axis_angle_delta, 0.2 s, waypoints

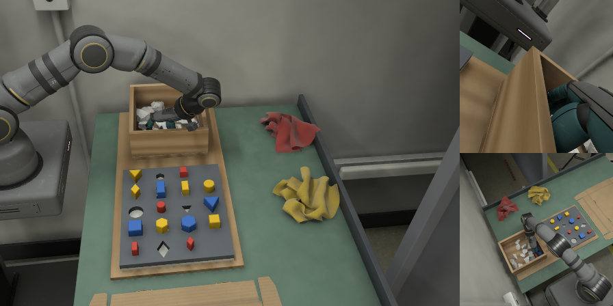R 421 138 53, -17 -1 -99, -90 41 15, 29, tips 12 18 104, 18 60 105, 3 60 105. Base. Camera 421 -851 897, 15 72 -67, 99 -16 5

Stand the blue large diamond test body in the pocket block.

position: -0.1 -0.1 -0.2; rotation: -0.15 0.99 -0.01 0.4; gripper: 3.2; thumb: 0.2 -0.3 0.1; index: 0.0 -0.1 0.0; middle: 0.0 -0.1 0.0
base: 0.0 0.0 0.0
